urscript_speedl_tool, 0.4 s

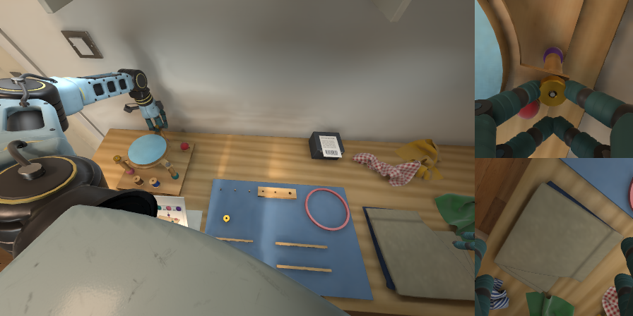R 542 436 5, 0 100 1, -52 -1 85, 112, tips 19 -66 131, 19 66 131, -19 66 131, -19 -66 131. L -328 578 535, 7 100 1, -15 0 99, 14, tips 19 14 130, 19 -16 131, -19 -5 129, -19 4 130. Base. Head 29 57. Camera 718, 0 84 54, 100 0 0

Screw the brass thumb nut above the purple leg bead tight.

speedl(in_tool([0.000, 0.000, 0.000, 0.00, 0.00, 0.00]), a=5) # right
rq_move(0) # right
set_thumb([0.000, 0.000, 0.000]) # right
set_index([0.000, 0.000, 0.000]) # right
set_middle([0.000, 0.000, 0.000]) # right
set_ring([0.000, 0.000, 0.000]) # right
speedl(in_tool([0.002, 0.000, 0.003, 0.00, 0.01, 0.00]), a=5) # left
rq_move(255) # left
set_thumb([0.000, 0.000, 0.000]) # left
set_index([0.000, 0.000, 0.000]) # left
set_middle([0.000, 0.000, 0.000]) # left
set_ring([0.000, 0.000, 0.000]) # left
set_base([0.000, 0.000, 0.000])
set_head([0.00, 0.00])
